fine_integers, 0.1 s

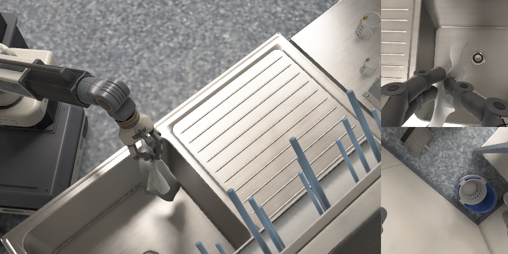R 629 23 1022, 0 0 -100, 0 100 0, 126, tips 0 -75 146, 12 74 147, -12 74 147. L 334 737 1167, 24 35 -90, 70 -70 -8, 1, tips 0 8 147, 12 -6 148, -12 -14 146. Camera 808 888 2418, -41 -4 -91, -9 100 0
62946,2311,102216,-4,-31401,24,12610,0,-7488,14559,1151,7362,14675,-1151,7362,14675,33424,73703,116660,-26415,-10657,-5373,76,0,777,14652,1151,-645,14824,-1152,-1374,14586

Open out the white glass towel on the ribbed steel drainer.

62933,2330,102225,-1,-31408,9,12610,0,-7487,14560,1152,7360,14675,-1151,7360,14675,33421,73702,116672,-26416,-10659,-5371,0,0,-237,14207,1152,407,14385,-1152,-1091,14493
